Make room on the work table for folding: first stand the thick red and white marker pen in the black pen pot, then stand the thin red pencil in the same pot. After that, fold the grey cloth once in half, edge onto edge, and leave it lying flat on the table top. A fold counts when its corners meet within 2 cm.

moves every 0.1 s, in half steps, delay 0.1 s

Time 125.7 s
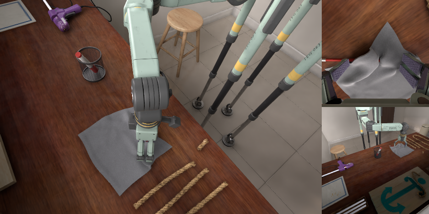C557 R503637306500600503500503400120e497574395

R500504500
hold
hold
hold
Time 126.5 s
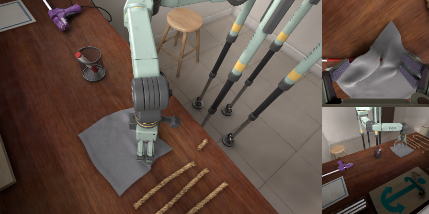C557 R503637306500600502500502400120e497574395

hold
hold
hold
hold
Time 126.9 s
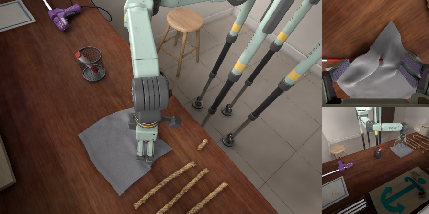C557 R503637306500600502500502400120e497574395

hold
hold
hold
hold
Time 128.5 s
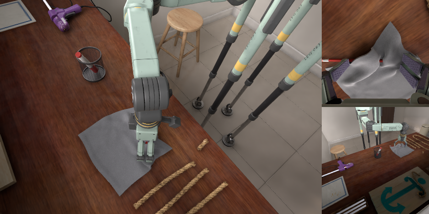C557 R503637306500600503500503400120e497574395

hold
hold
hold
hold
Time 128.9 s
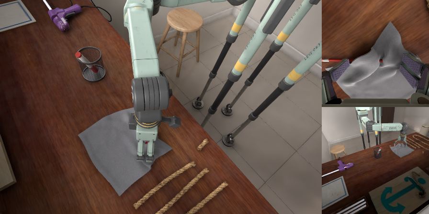C557 R503637306500600503500503400120e497574395

hold
hold
hold
hold
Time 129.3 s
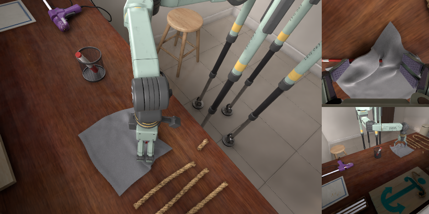C557 R503637306500600502500502400120e497574395

hold
hold
R500504502
R499506506
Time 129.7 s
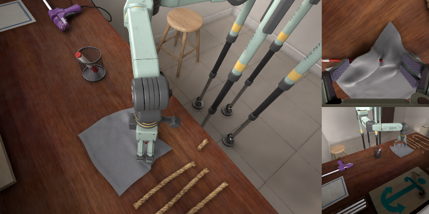C557 R503637306500600502500502400120e497574395

R498506512
R497504518500500500500
R497506522
R494506523
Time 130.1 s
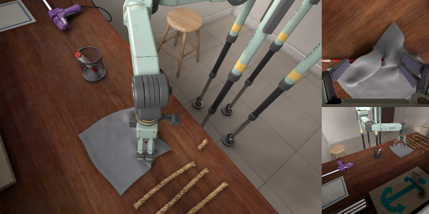C557 R503637309499600502500502400120e495574399

R494506523
R494504523
R496504524
R496504526
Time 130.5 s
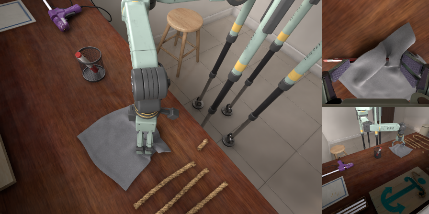C557 R502637313499600501500501400120e493574403

R496504526
R494504523
R495504521
R497504522
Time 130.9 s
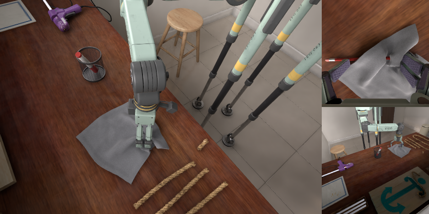C557 R501637318500600501500501400120e491573408

R497504518
R498506514
hold
R497504506
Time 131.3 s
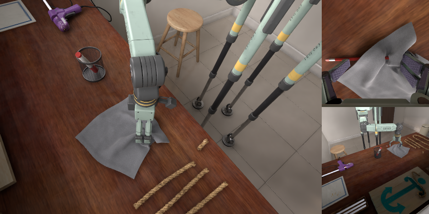C557 R501638321500600501500501400120e491573410

hold
hold
hold
R500502500500500500496
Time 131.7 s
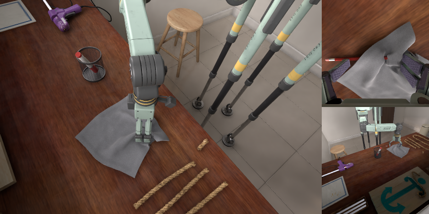C557 R501637321500600502500502400120e491573410

R500502500500502500492
R500498502
R500496500500500500488
R498490500
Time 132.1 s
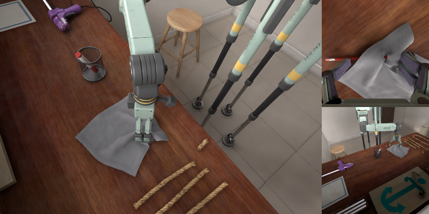C557 R501636322500600502499502400112e491572410

R500486500500500500490
R499482506500500500490
R500478512500500500490
R500480514500500500492
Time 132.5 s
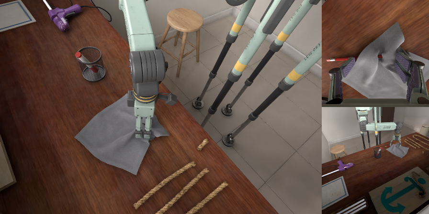C557 R500633322499600502500502400095e490570412

R500484512
R499492508
hold
hold
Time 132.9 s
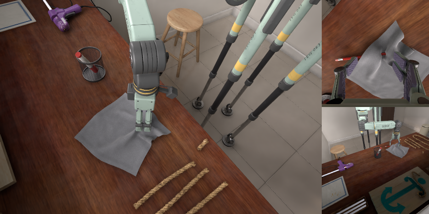C557 R500630325499600502500502400088e490569414

hold
R502500500500498500500
R502498500500494500503
R502498500500492500503
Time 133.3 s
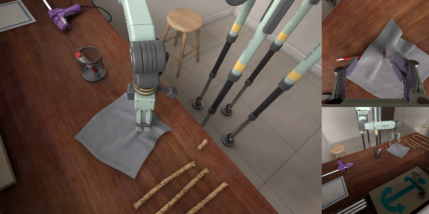C557 R501630325499600502501502400088e490569414

R502500500498490500496
R504500503498486500500
R503500505498484500493
R503500505498486500500
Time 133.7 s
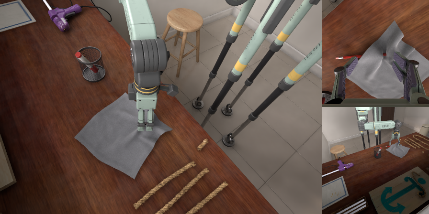C557 R501630325499600501510501400084e490569415

R503502505498488500500
R505506505
R505510505
R504510503
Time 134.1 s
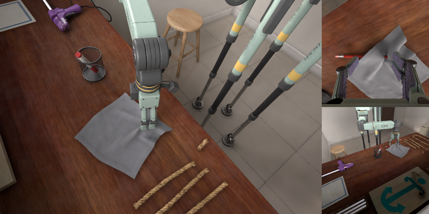C557 R502631326500600500517500401083e489570416

R504508503
hold
hold
hold
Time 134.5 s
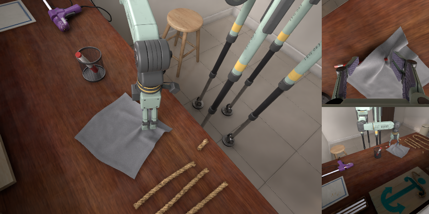C557 R503632327499600500517500401083e489571416

hold
R500502500
R500504500
R500504500
R500504500
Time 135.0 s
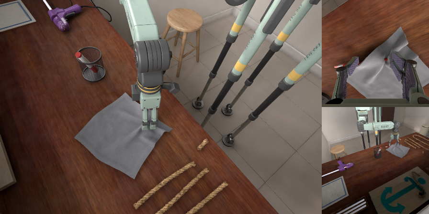C557 R503633327500600500517500401083e489571416

hold
hold
R500502500
hold
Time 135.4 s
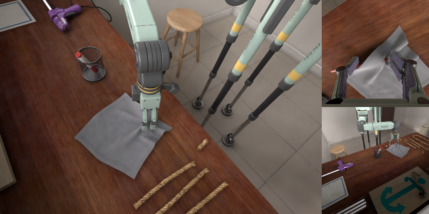C557 R503633326500600499517500401083e489571416

R501502496
R501502494500500500492
R501500494
R501498494500500500487
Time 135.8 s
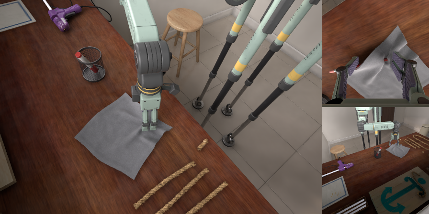C557 R503633326500600499517499401081e489571416

R501500492
R501502492500500500490
R501502494
R501502494502500500490
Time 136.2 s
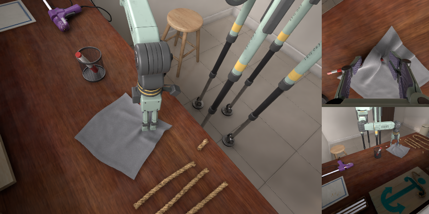C557 R503633324500600499517499401064e490571414

R499502494
R501502494500500500492
R501502494
R501504494500500498490
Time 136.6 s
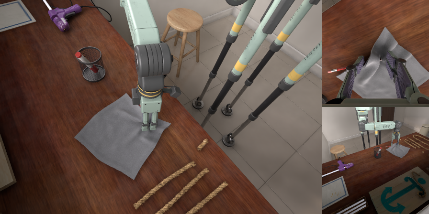C557 R504632323500600498517498401051e490571413

R501504494
R501502496502500500490
hold
R498504500
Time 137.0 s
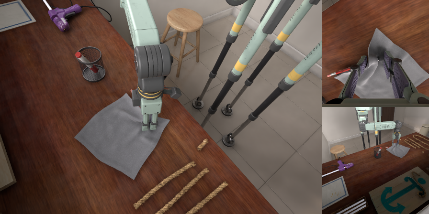C557 R504632321500600499517499401038e490571412

R498504500
hold
hold
hold
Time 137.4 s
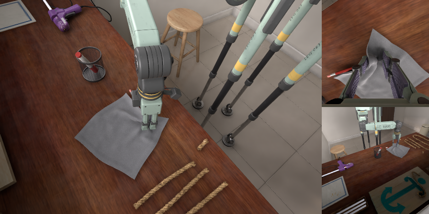C557 R504632321500600499517499401037e490571412

hold
hold
hold
R500502500508500501500
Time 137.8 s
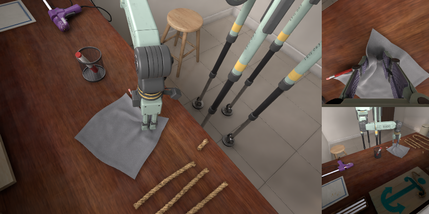C557 R504632321500600499517499401037e490571412

R500500498516500502500
R500502498518498503500
R498502498518496503500
R498502498512490502500
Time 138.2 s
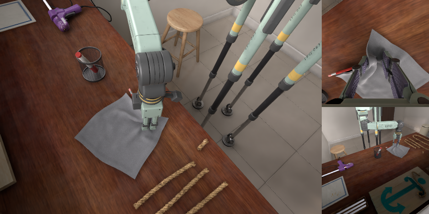C557 R504632321499600508518509402037e493569404

R498504498508484503500
R496504501504480503500
R496502501502478500500
R496502499500476500500
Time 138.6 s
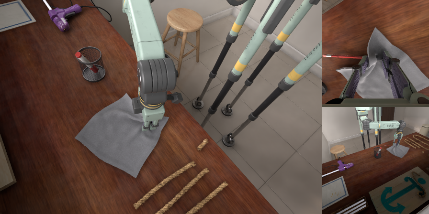C557 R503632321496599513529514405037e494568402

R496502499500478500500
R496502499500480500500
R496502499500484500500
R498504500496490497500
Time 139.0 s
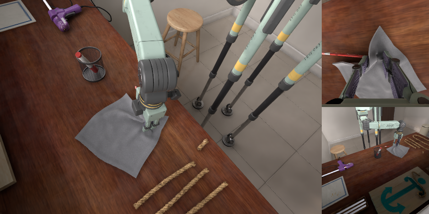C557 R503632320494599512544513411037e494568403

R498504502491494495500
R497504504487496494500
R497506504487498494500
R498504502489500494500
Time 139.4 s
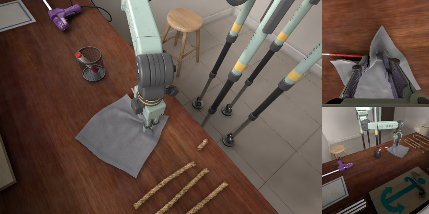C557 R503632321497600504548505412037e491570408

R498504502493500495500
R498504500496500497500
hold
hold
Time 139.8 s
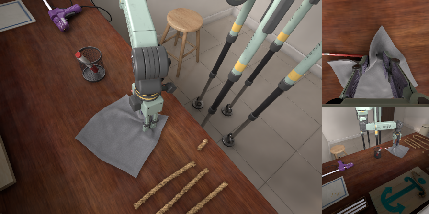C557 R502632321500600500548500412037e491571411

hold
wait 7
R500504502500504500500
R502506502500508500500
R502506502500512500500
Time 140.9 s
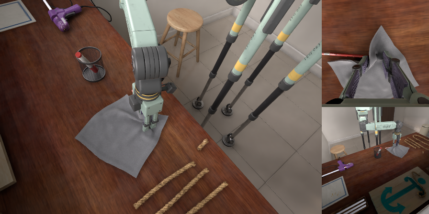C557 R502632321500600500545500411037e491571411

R502506502500512500500
R502506502502512500500
R502508500502510500500
R502508498500506500500
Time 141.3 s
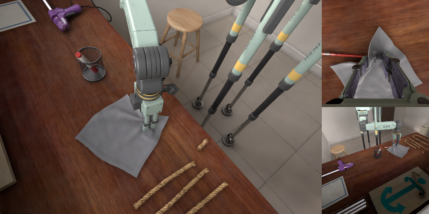C557 R503632321500600500538500407037e491571411

R500506498500504500506
R501506496
R501506496502502500509
R503506496
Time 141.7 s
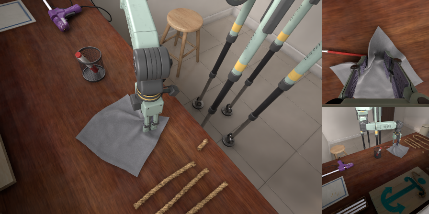C557 R503633321500600501536501407047e491571410

R503502496502500502503
R501502496
R501504496502500500504
R501506496
